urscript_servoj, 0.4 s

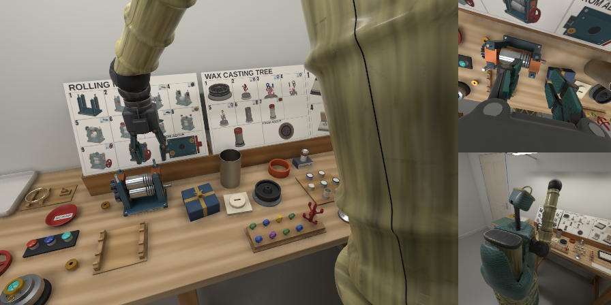R joints 154 -1 18 104 -8 -51 34, 696 -56 197, 0 0 -100, -21 -98 0, 56. Torso joints 553. Base. Head -26 35. Camera 130 -39 568, 73 -35 -58, -44 -90 0
servoj([2.6935, -0.0261, 0.3075, 1.8231, -0.1383, -0.8869, 0.5898])
rq_move(128)
set_torso([0.553])
set_base([0.000, 0.000, 0.0000])
set_head([-0.4507, 0.6182])

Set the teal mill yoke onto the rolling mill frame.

servoj([2.7383, -0.0759, 0.2650, 1.8169, -0.0490, -0.9208, 0.7521])
set_base([0.000, 0.000, 0.0001])
set_head([-0.4490, 0.6182])
